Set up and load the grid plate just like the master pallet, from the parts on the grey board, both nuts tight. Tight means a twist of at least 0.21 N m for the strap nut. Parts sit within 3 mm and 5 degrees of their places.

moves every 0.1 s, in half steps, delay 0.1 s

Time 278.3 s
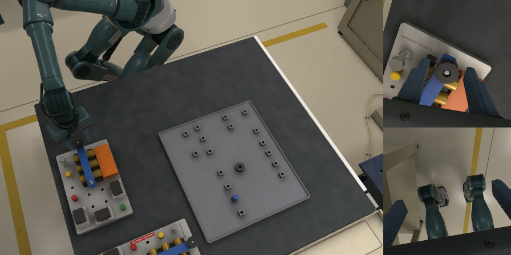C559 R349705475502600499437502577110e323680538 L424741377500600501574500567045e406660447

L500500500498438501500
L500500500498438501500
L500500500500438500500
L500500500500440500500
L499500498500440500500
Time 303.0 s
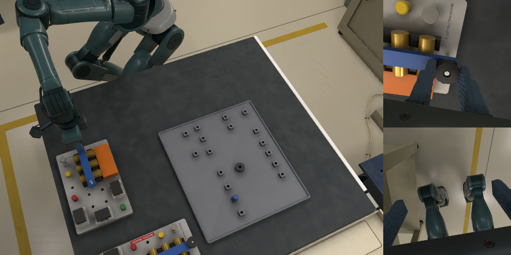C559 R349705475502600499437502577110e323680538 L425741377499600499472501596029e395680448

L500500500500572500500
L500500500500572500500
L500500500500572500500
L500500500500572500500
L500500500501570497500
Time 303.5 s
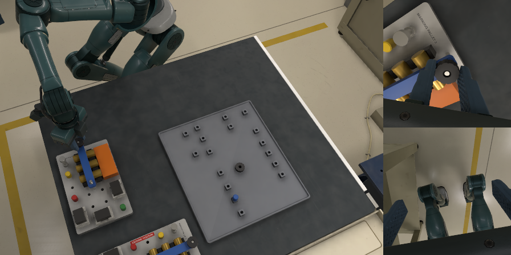C559 R349705475502600499437502577110e323680538 L424741377499600500539501592029e396677448

L500500500501562497500
L500500500500546500500
L500500500500534500500
L500500500500530500500
L500500500502528499500
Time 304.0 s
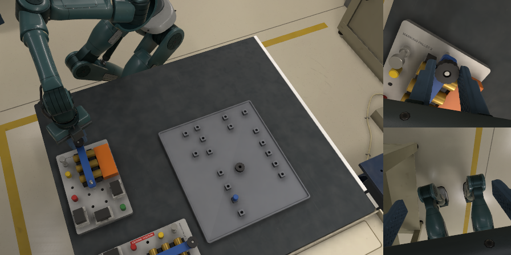C559 R349705475502600499437502577110e323680538 L423741377500600500576500565029e397674448

L503500501502526499500
L503500501500526500500
L501500502500528500500
L500500500500520500500
hold
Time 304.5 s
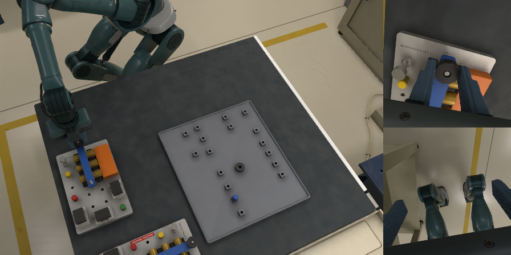C559 R349705475502600499437502577110e323680538 L423741378501600500590500543029e404663447

hold
hold
L500500500500500500516
hold
hold
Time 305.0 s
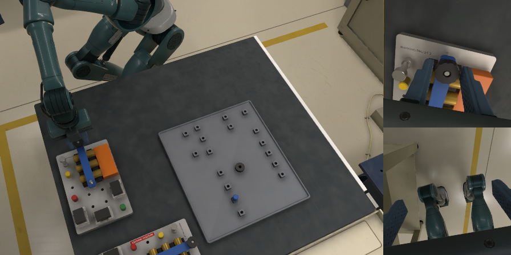C559 R349705475502600499437502577110e323680538 L423741378501600500591499542040e406660447

hold
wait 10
L500500500500490500500
L500500500500466500500
L500500500500448500500
L500500500500440500500
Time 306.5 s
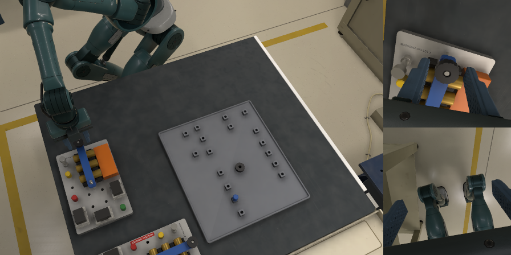C559 R349705475502600499437502577110e323680538 L423741378501600500585500552045e405660447

L500500500498438501500
L500500500498438501500
L500500500500438500500
L500500500501440502500
L500502500499440503500
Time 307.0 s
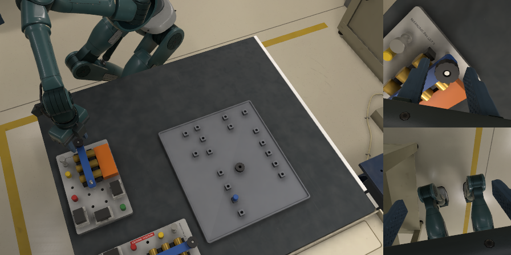C559 R349705475502600499437502577110e323680538 L424741377500600500543500590045e402665448

L502500499498440501500
L500500500500440500500
L500500500500438500500
L500500500500438500500
L500500500500440500500
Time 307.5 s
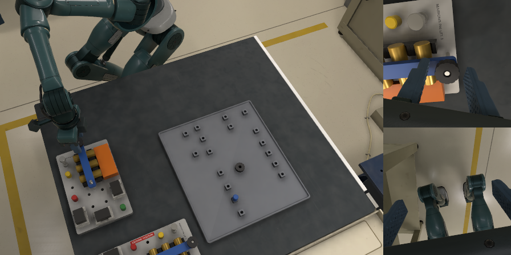C559 R349705475502600499437502577110e323680538 L425741377500600499486501599045e400669448

L500500500498440501500
L500500500498438501500
L500500500500438500500
L500500500500440500500
L500502500501440502500
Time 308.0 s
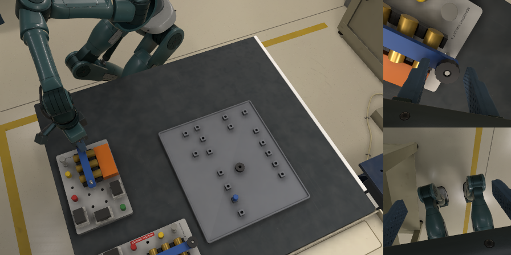C559 R349705475502600499437502577110e323680538 L425741377500600498434501575045e398673448

L500500500498438501500
L499500498498438501500
L500500500500440500500
L502500499500440500500
L500500500500438500500
